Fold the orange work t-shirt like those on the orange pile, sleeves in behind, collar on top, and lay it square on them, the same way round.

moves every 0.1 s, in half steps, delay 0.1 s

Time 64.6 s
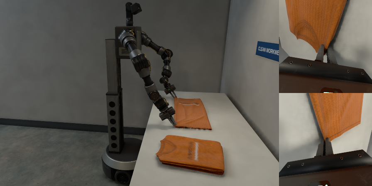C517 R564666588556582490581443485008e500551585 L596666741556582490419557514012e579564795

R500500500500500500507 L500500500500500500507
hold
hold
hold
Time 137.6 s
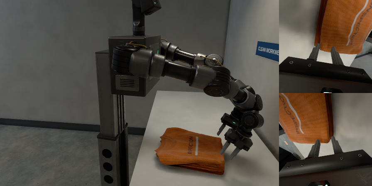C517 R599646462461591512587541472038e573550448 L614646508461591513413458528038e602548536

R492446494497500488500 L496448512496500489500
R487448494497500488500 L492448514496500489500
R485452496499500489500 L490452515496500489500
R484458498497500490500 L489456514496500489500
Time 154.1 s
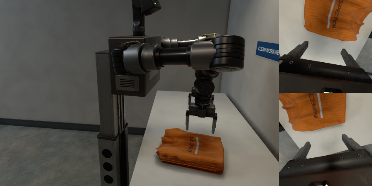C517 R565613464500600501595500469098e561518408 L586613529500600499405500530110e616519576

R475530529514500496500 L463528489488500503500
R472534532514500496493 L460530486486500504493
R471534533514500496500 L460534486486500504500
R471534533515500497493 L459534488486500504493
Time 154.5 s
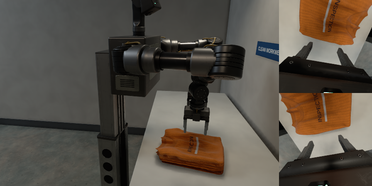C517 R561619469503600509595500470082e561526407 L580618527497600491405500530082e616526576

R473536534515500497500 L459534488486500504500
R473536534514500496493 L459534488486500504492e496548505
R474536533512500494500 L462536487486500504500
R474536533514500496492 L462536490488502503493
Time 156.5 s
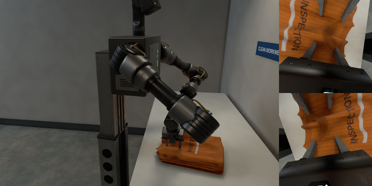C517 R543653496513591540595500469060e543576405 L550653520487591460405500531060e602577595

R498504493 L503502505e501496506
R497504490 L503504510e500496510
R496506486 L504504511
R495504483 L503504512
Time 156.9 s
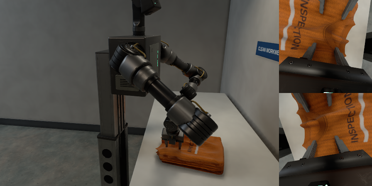C517 R542654495513591540595500469060e542577404 L551654521487591460405500531060e601577597

R494504482 L504502514
R494502482 L505502517
R494500482 L505502517
R494500482 L503502515
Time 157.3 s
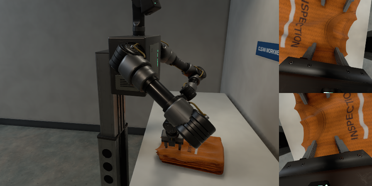C517 R541655491513591540595500469060e538577400 L551654524487591460405500531060e601576601

R495500481 L503500515
R493502479 L503500515
R495500481e488492483 L506500515
R495500481e488490483 L505502517
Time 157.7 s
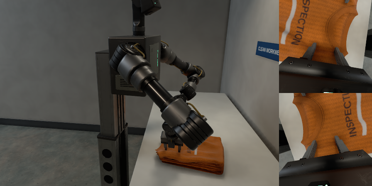C517 R540655488513591540595500469060e535576397 L552654527487591460405500531060e600576605

R495500481e486492482 L505500517
R492502481e484494482 L505500517
R492500481 L505500517
R495500481 L505500517
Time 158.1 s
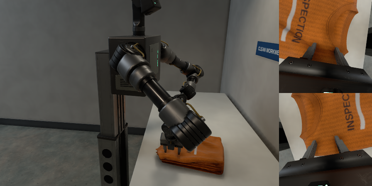C517 R539655484513591540595500469060e532575393 L553655530487591460405500531060e599575609

R495500481 L505502517
R495500483 L505502517
R495500483 L504500514
R496500486 L503500512
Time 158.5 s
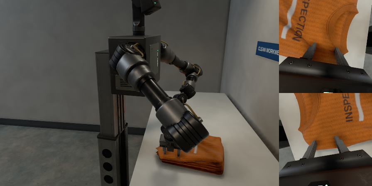C517 R537655480513591540595500469060e529574390 L554655533487591460405500531060e598574613

R496500489 L503500510
R498500493
L500500503
hold
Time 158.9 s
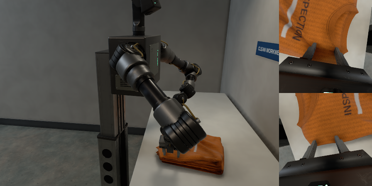C517 R537655478513591540595500469060e526573388 L555655534487591460405500531060e598573615

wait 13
R500502500 L500502500
L500504500
R498504499 L500506497
R500506497 L498508496
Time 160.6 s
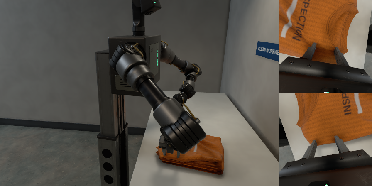C517 R537655478513591540595500469060e526573388 L555655534487591460405500531060e597574615

R498506496 L498506493
R499504494 L496504492
R498502493 L496502489
R497502490 L497502488
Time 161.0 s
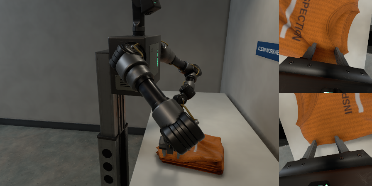C517 R536656477513591540595500469060e525573387 L554656533487591460405500531060e597575613

R496502489 L497502488
R496502489 L497500488
R497500490 L496500486
R497500490 L497500488
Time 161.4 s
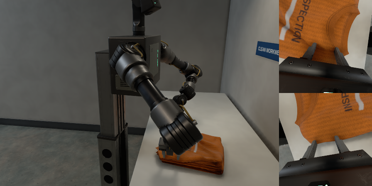C517 R536656475513591540595500469060e523573386 L554656531487591460405500531060e598576611

R497500490 L496500489
R497500490 L496500489
R496500492 L496500486e508500481
R496500492 L496500486
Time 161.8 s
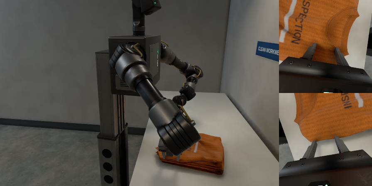C517 R535656474513591540595500469060e521572384 L553656529487591460405500531060e598576608

R496500492 L497500488
R497500490 L496502492
L498500493
R498500496 L498500496
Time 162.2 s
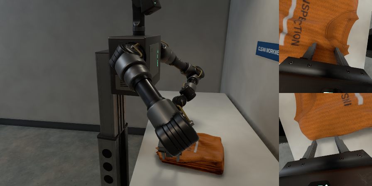C517 R535656472513591540595500469060e519572383 L552656526487591460405500531060e599577605

hold
hold
hold
R500496500
R500492500498500499500
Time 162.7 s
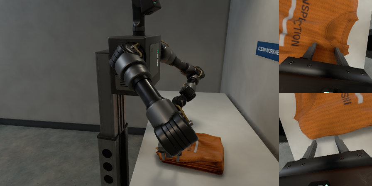C517 R534656471513591540595500469060e519572383 L552656526487591460405500531060e599577604

R500484500497500498500
R499476502497500495500
R498472503497500495500
R499474504495500493500
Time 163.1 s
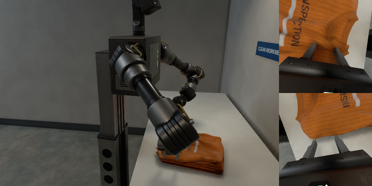C517 R534653471515591539595497469060e520571383 L552656526487591460405500531060e599577604

R501478511494500495500
R502480520494500495500
R505482529492500494500
R505482535492500494500e581496556
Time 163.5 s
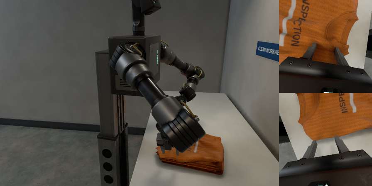C517 R535648474518592535595493469060e524570385 L552656526487591460405500531060e599577604

R506486538491500495500e595494570
R507490536491500495500e595490583
R507496536492502494500e590490592
R505500535492502494500e590486605
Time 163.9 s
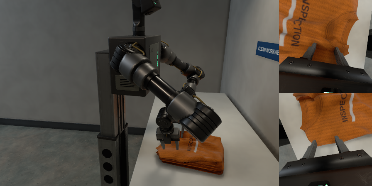C517 R536646481522593530594487470060e541569397 L552656526487591460405500531060e599577604

R503504535492502494500
R504506537491500493500
R504510534491500493500e577478658
R507512533491502493500e558488658
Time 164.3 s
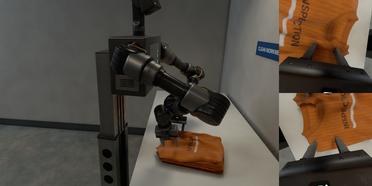C517 R537647488527593525594481470060e558567419 L552656526487591460405500531060e599577604

R505514529491502495500e534494637
R504516524492502494500
R504518514494502495500
R503522510
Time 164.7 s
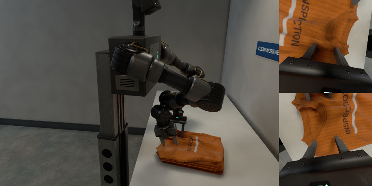C517 R538649494531593520592476470060e567565445 L552656526487591460405500531060e599577604

R502524504496500499500
R500526503
R500524503
R502522501498502499500
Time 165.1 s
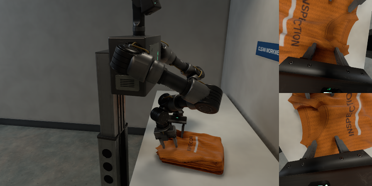C517 R538654495531593517592474471060e566568449 L552656526487591460405500531060e599577604

R500514500
R499510502500500500500e488518480
Re489516476
hold
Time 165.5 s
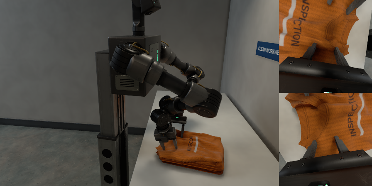C517 R538656495531593517592474471059e564571446 L552656526487591460405500531060e599577604

hold
hold
R500504500 L500500500
hold
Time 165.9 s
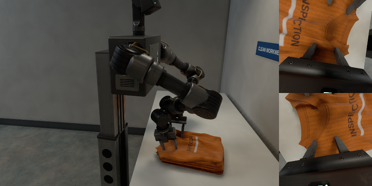C517 R538656495531593517592475471059e564572444 L552656526487591460405500531060e599577604

R500504497
R498502496
R498502493
R497504490
R496504489
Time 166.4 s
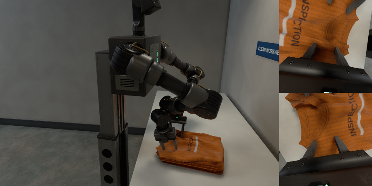C517 R538656495531593517592474470059e564572443 L552656526487591460405500531060e599577604

R497502488
R497502488
R497504485
R496504486
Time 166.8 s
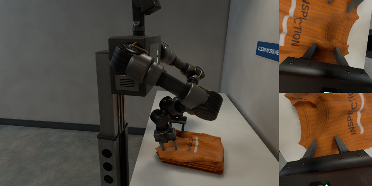C517 R538656493532593517592474470060e563572441 L552656526487591460405500531060e599577604

R496502486e487514474
R497502485e482520471
R495504483e482520468
R497502488e488510480
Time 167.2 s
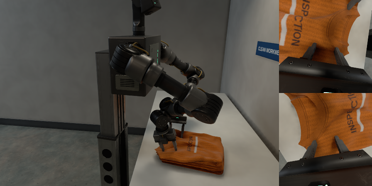C517 R537656491532593517592474470059e561574436 L552656526487591460405500531060e599577604

R496502492
hold
hold
hold
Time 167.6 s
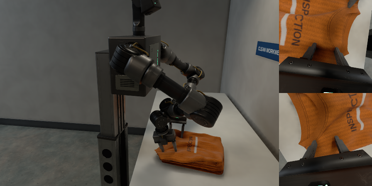C517 R536656490532593517592474470059e559576434 L552656526487591460405500531060e599577604

hold
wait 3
R500500497 L500496500
R500494497 L500492497
R500486497500500503500 L500486497
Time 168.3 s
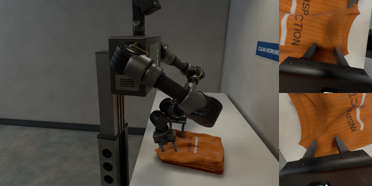C517 R536656490532593517592474470060e559576434 L552656526487591460405500531060e600577604

R501478498 L498480496501500498500
R501472498501500506500 L500474497503500500500
R503466500501500506500e532452528 L500468497504500498500
R505462497501500508500e530444511 L503462500506500499500
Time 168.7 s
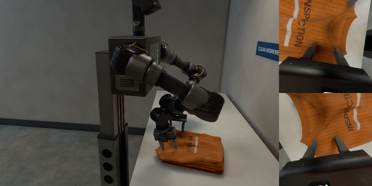C517 R536651489529594518593477470060e562572437 L552652525487591461405500531060e602575601

R512458492500500510500e523442490 L508458499508500499500
R517458485498500512500e514444460 L516456500510500497500
R522458482498502512500 L521456499512500497500
R523460480498502512500 L524458501514500496500
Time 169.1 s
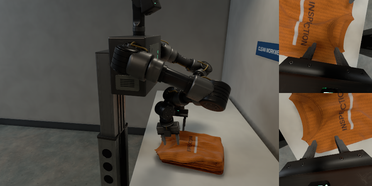C517 R539643487523596518594483470060e567561436 L554643525489593465405500531060e608566592

R523460480498500512500 L528462504514500496500
R527464478497500510500 L530464504514500496500
R531466476494500511500 L535466505514500496500
R531468474494502511500 L536466506514500496500
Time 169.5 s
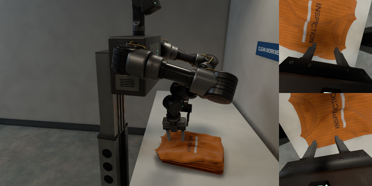C517 R544636483516597516595490470060e567550426 L560636526492596474405500531060e613554581

R532470472494500511500 L539468505512500497500
R532472472494500508500 L539470505512500497500
R534470470494500508500 L542470505512500497500
R535470472494502508500 L542468505511500496500e506442489
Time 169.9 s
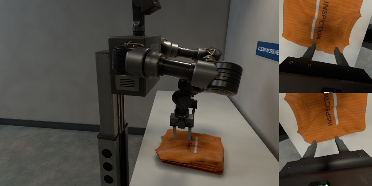C517 R550630477509599512595495470060e566540418 L567629527494598482405500530060e615542577

R535470472492502507500 L543468506511500496500
R534470470492500507500 L542468505511500496500
R532468472493500505500 L539468505510500497500
R531466474493500505500 L538466504510500497500
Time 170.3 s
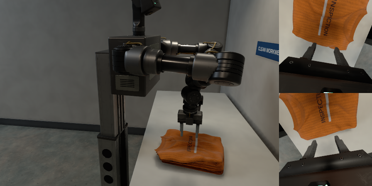C517 R557624471504600507595498469060e565531413 L576623528497599489405500530060e616531576

R531464476495500503500e495444496 L538466504510500497500
R530466478495500503500e495442496 L536466503510500497500
R529468477495500503500 L533468503507500498500
R525470479495500503500 L530472504507500498500
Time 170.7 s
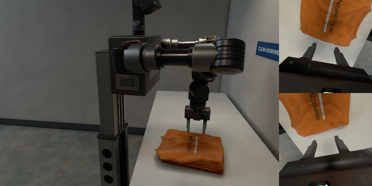C517 R563617467502600503595499469060e563520411 L583616528498600495405500530060e616523576

R522470482 L529474502507500498500
R520476485497500500500 L523478500
R516482487497500500500 L517482501504500498500
R512486492 L512488502
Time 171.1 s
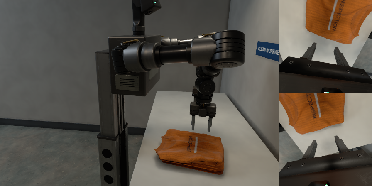C517 R567612463500600501595500469060e561514409 L588612528499600499405500530060e616517577

R508492496 L509492502
R501496498
hold
R500500500
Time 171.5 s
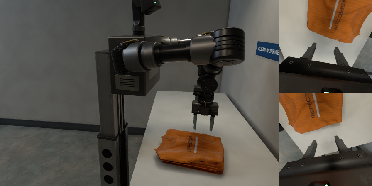C517 R568610462500600500595500469060e561513409 L590610529500600500405500530060e616515577

R500500500
hold
R499496502499500502510 L500496500500500500510
R500490500 L500490500
R500482500500500500520 L500480500500500500520
R500474500 L500474500
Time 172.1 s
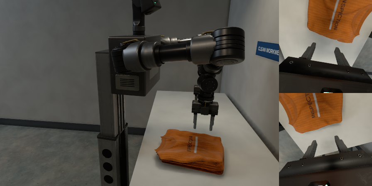C517 R568609462500600500595500469063e561512409 L590609529500600500405500530070e615515577

R498470499500500500512 L498470499500500500510
R498468499 L498468499
R500468500500500500510 L499468502500500500510
R502468501 L502468501
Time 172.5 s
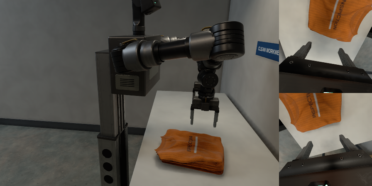C517 R568604462500600500595500469090e560508408 L590604529500600500405500530090e615510578

R500474500500500500510 L500474500500500500510
R500478500 L500478500e493476502
R500486500 L500486500
hold
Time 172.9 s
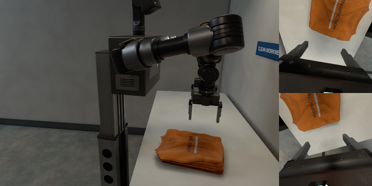C517 R568599462500600500595500469110e558503408 L590599529500600500405500530110e614506579

R500498500
hold
hold
B497500500
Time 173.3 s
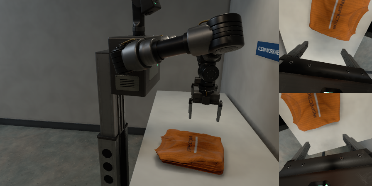C517 R568598462500600500595500469110e558503408 L590598529500600500405500530110e613504579

B488500500
B475500500
L490496503 B462500500
B451500500
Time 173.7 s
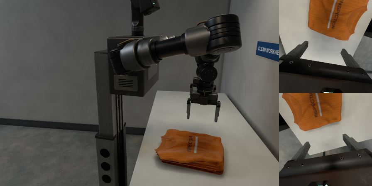C517 R565598463499600500595501469110e553503410 L586598530499600500405500530110e609505581

B444500501
B439500501
B435500501
B436500500
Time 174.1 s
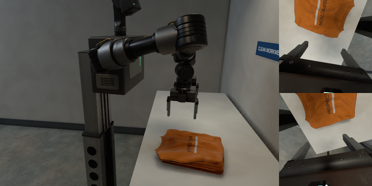C517 R541598471500600500595500469110e531503417 L563598538500600500405500530110e587504588

B442500500
B448500500
B457500501
B469500501
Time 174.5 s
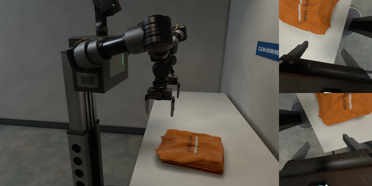C517 R517598479500600500595500470110e507503425 L538597546500600500405501530110e563504596

B483500500
hold
hold
hold
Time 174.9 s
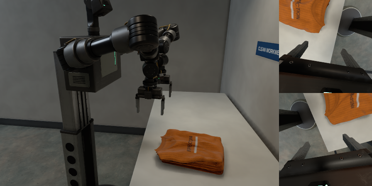C517 R509597482500600500595500470110e499503428 L530597549501600500405501530110e554504599

hold
hold
hold
hold
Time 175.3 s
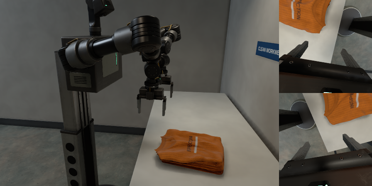C517 R510598482500600500595500470110e499503427 L531598548500600500405500530110e554504599

hold
hold
hold
hold
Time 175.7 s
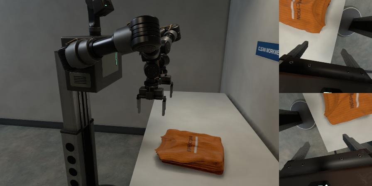C517 R510598481500600500595500470110e499503427 L531598548500600500405500530110e554504599

hold
hold
hold
hold
